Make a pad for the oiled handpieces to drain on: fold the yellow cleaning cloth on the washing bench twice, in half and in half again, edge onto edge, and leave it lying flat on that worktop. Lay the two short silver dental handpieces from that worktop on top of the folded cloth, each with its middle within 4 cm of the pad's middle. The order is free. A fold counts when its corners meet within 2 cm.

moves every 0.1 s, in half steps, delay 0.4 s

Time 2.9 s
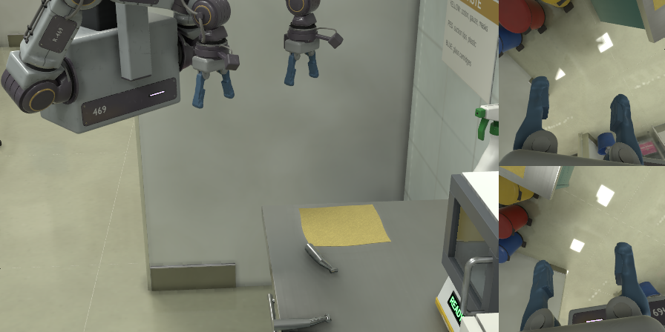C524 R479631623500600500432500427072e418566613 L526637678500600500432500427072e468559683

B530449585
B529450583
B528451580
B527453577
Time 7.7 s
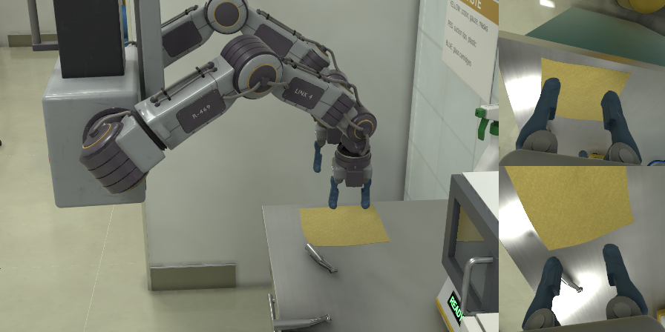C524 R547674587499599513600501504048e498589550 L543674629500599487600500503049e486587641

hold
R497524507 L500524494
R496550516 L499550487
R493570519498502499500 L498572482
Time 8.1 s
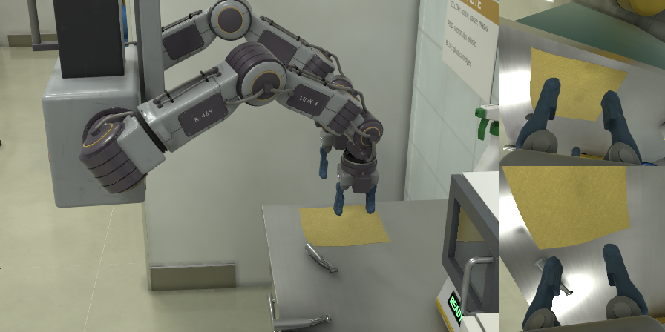C524 R549676587498599514599500510048e500592549 L545676627501599486600500510049e488590640

R494574517 L497574484
R496566511 L497566490
R498554506 L497552497
R499532502 L498534499
R500516500
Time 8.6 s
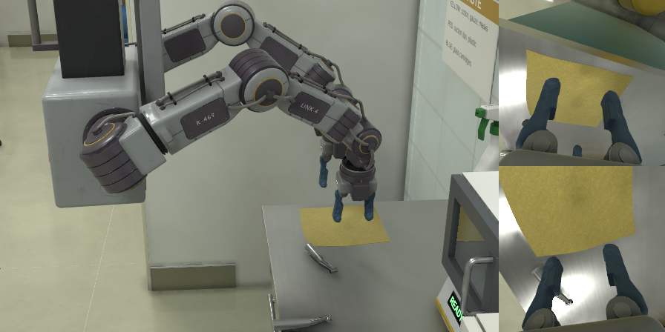C524 R548682588498599514599500510048e501597551 L545682626501599486600500510049e490594639

hold
hold
hold
hold
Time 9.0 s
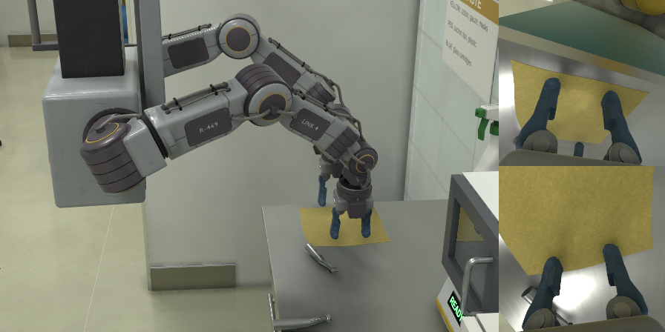C524 R548691590499599513600500509048e503603554 L544692625501599486600500510049e492600639

R500502500 L500502500
R500504500 L500504500
R499506502 L501506498
R499506502 L501508498
R499506502 L501508498
R500506500 L500508500
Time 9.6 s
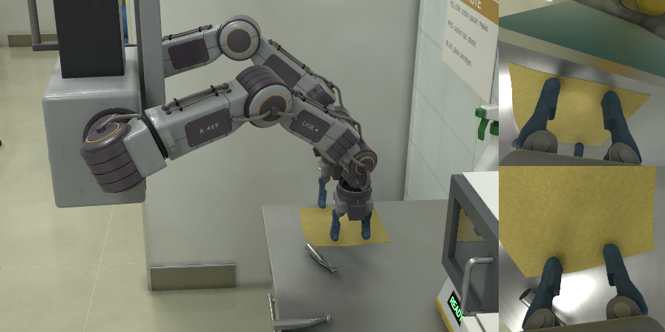C524 R548692590499599513600500509048e503604554 L544692625501599486600500510049e492600639

R500508500 L500508500
R500508500500500500490 L498508499500500500490
R500506500500500500490 L498508499500500500490
R498506499500500500490 L498506499500500500490
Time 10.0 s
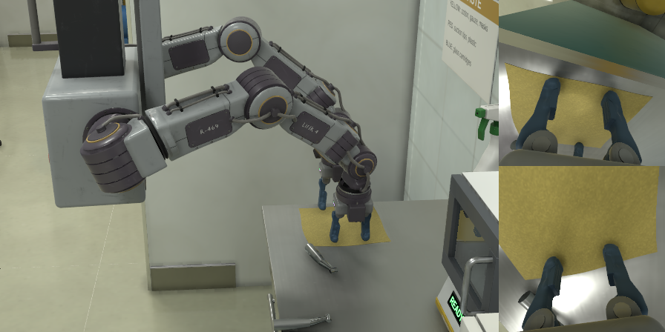C524 R548693590499599513600500509048e503604554 L545693624501599486600500510049e493601639

R498506499500500500490
R496506499500500500490 L496506499500500500490
R496506499500500500490 L496506499500500500490
R498504499500500500490 L496506499500500500490
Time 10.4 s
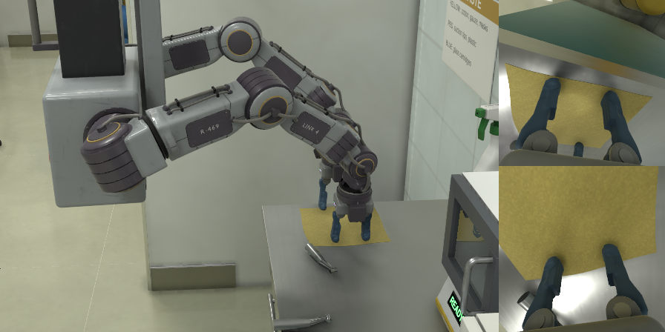C524 R548693590499599513600500509044e503604554 L545693624501599486600500510047e493601638

R498504499500500500490 L498506499498500499490
R498506499500500500490 L497506501498500499490
R498504499500500500490 L497506501500500500490
R498504499500500500491 L498506499500500500490
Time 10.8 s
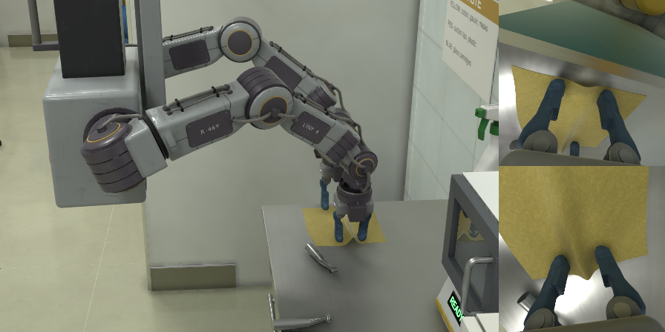C524 R548693590499599513600500509028e503604554 L545693624501599486600500510036e493601638

R498504499500500500493 L498504499500500500490
R498504499 L498504499500500500492
R500504500500500500495 L498504499500500500495
L498504499
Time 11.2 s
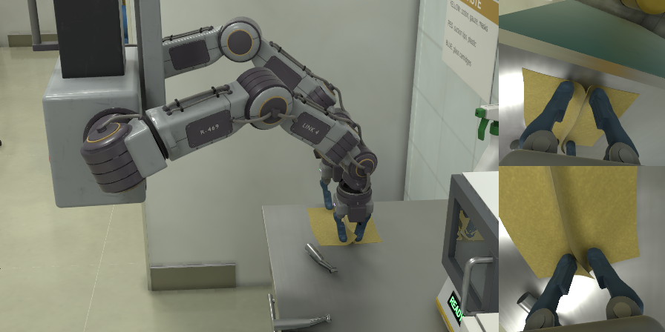C524 R548693590499599513600500509011e503605554 L545693625502599486600500510018e493601639

R500506500 L500504500
L498506499
hold
hold
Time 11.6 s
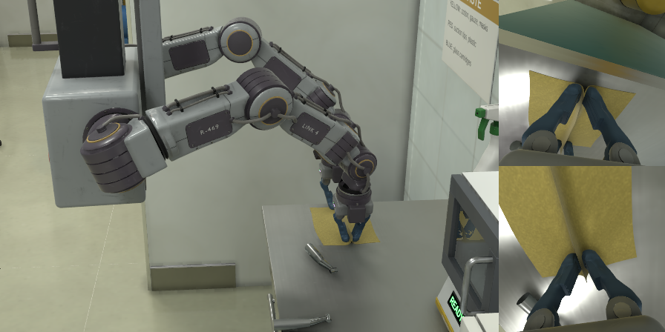C524 R548694590499599513600500509002e503605554 L545694624502599486600500510002e493601639

hold
hold
L498504499
R498504499
hold
R498506499 L498506499
hold
hold
hold
hold
L498504499
hold
L498506499
R498504499
hold
R498506499
hold
L498504499
hold
L498506499
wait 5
L498504499
hold
L498506499
hold
R498504499
hold
R498506499
hold
hold
R500486500504500484500 L500484500501500485500
R500466500505500470500 L500464500503500469500
R503448499505500457500 L504448501503500456500
R507444498505500453500 L507444503505500453500
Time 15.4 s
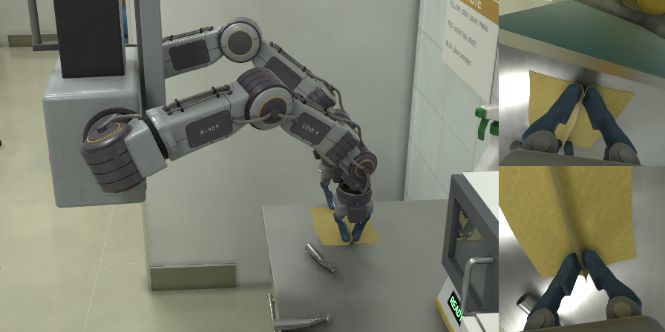C524 R548694590499599513600500509002e503605554 L545694624502599486600500510002e493601639

R511450500505500453500e471438498 L511450504505500453500
R515456499505500453500e477454493 L516456504505500453500
R519458501504500455500e481464495 L518460503505500453500
R521460501505500453500e484474496 L520460503505500453500
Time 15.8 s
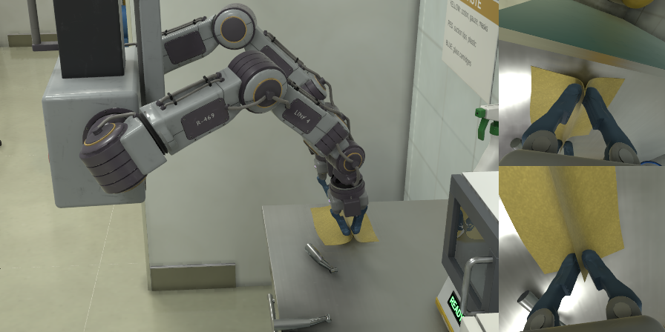C524 R548688590516597516598483509002e501597553 L545688624518597487598483510002e490594638

R523464502503500452500e491482497 L522462504505498453500
R523470502503500452500e498494495 L525468503505498453500
R527478502503500452500e506506496 L527478502505500453500
R527488502505500453500e513520499 L529488502505500453500e510514497
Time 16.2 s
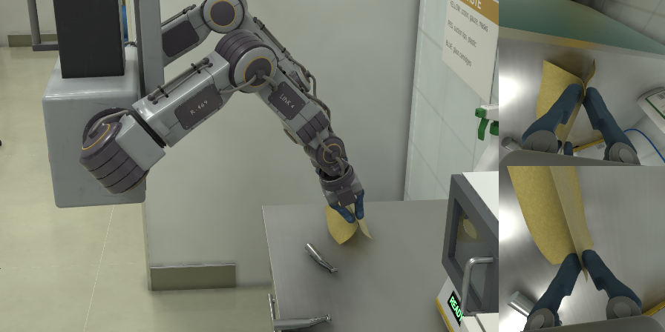C524 R551681590541589519590457508002e496588553 L548681625544589490590457509002e485585636

R518508503505500459500e522534498 L518508503504500461500e520526510
R502528501503500469500e527544497 L501528503503500469500
R475542497501500481500e527546495 L473542498
R449550494 L450548496502500490500
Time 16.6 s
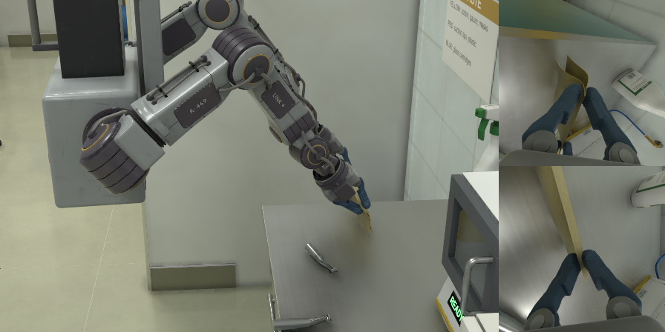C524 R555676591564574521575434507002e495586552 L552676625567574492575434508002e483582634

R433548492 L432548494e513522500
R428544492e509530510 L427544494e513522518
R434536494e513532500 L434536494e512520519
R446528495e511526498 L446528495
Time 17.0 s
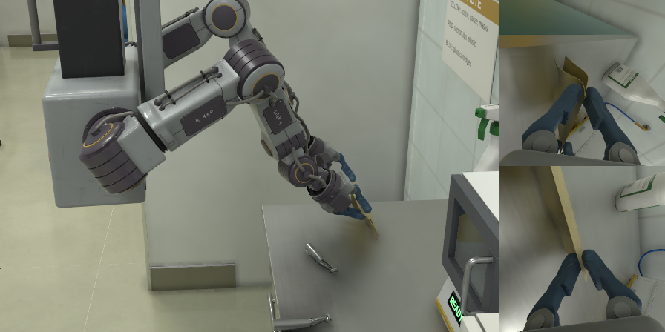C524 R555680591575562522562422506002e499592552 L551680625578562493563422506002e486587635

R465518496 L467518496
hold
L496502500
hold
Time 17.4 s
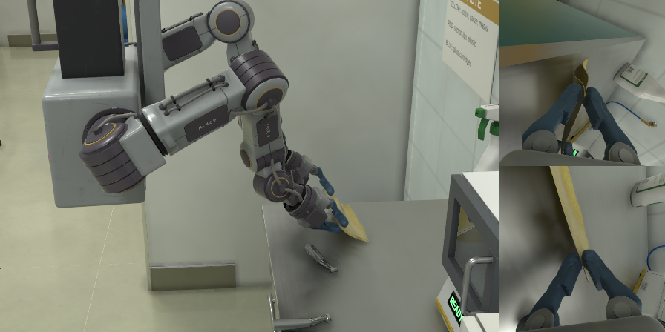C524 R543686590576561522562422506002e501597553 L540686624579561494562421506002e488591636

hold
hold
hold
hold
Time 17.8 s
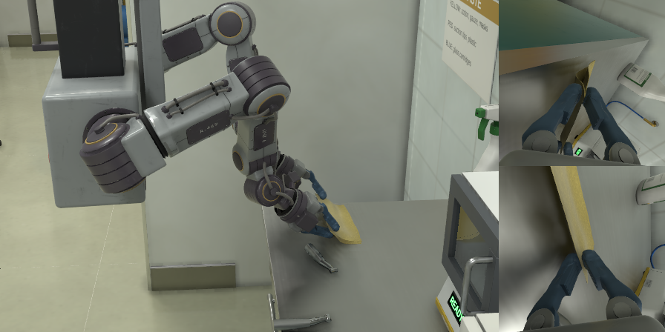C524 R540688589576561522562422506002e502600553 L537688624579561494562422506002e489592636

hold
hold
hold
hold
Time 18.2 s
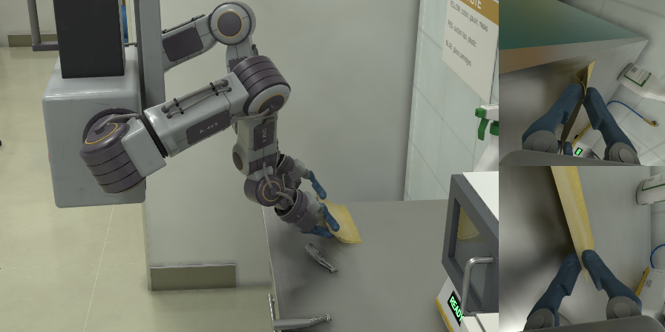C524 R540688589576562522562422506002e502600553 L537688624579561494562422506002e489592636

hold
hold
hold
hold
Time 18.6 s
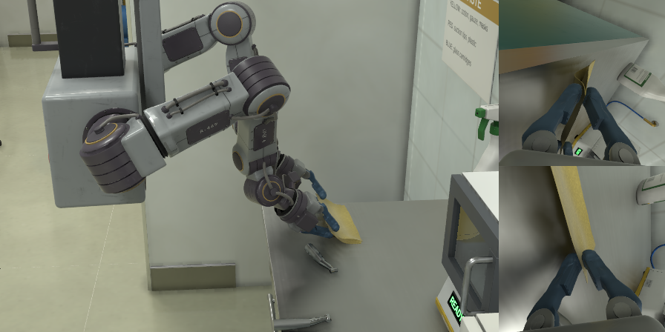C524 R540688589576562522562422506002e502600553 L537688624579561494562422506002e489592636

hold
hold
hold
hold
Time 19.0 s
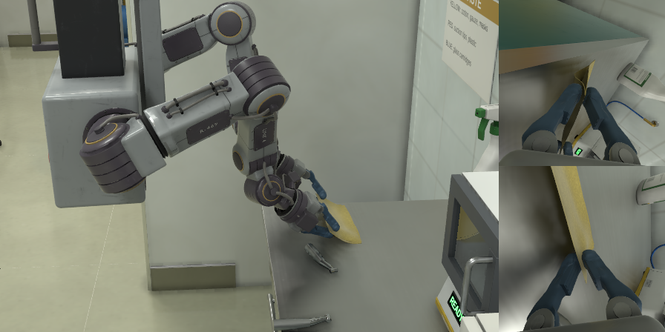C524 R540688589576561522562422506002e502599553 L537688624579561494562422506002e489592636

hold
hold
hold
hold
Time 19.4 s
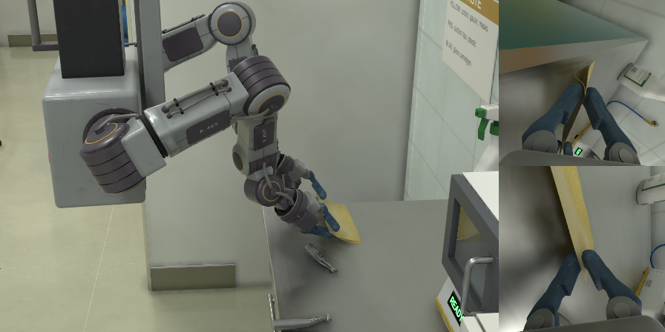C524 R540688589576561522562422506002e502600553 L537688624579561494562422506002e489592636

hold
hold
hold
hold
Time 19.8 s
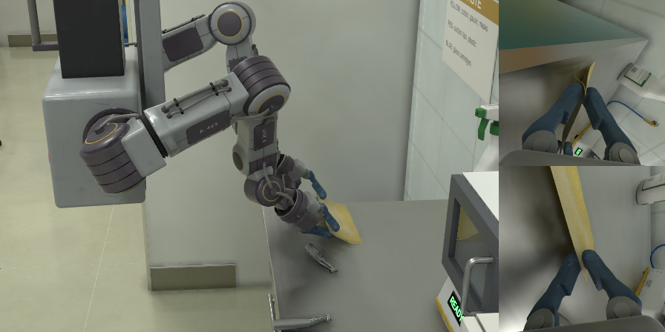C524 R540688589576561522562422506002e502600553 L537688624579561494562422506002e489592636

hold
hold
hold
hold
